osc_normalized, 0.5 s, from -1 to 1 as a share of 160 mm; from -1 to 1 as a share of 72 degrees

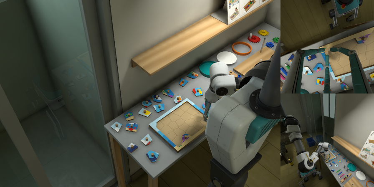R 324 -317 54, 1 0 -100, 78 62 1, 22, tips 0 -17 199, 15 9 199, -15 9 199. Base. Camera -224 515 1262, 54 -41 -73, -64 -77 -4

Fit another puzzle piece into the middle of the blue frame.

[-0.041, -0.759, -0.005, -0.006, 0.005, 0.243, 0.75, 0.000, 0.000, 0.000, 0.000, 0.000, 0.000, 0.000, 0.000, 0.000, 0.000, 0.000, 0.000]
